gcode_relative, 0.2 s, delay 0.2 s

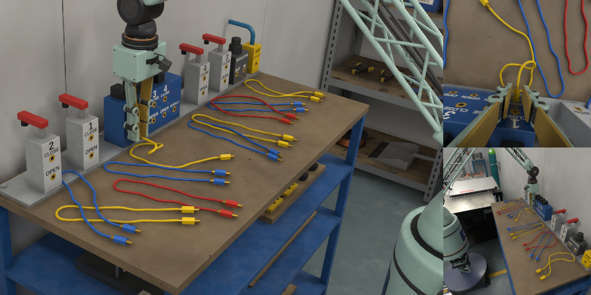R 861 7 63, 0 0 -100, 0 100 0, 25. Base. Camera -28 1145 823, 42 -77 -48, -85 -52 9

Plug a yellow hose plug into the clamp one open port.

G91 G1 X-15.9 Y-0.7 Z23.4 A0.0 B0.0 C-2.7 S24.5
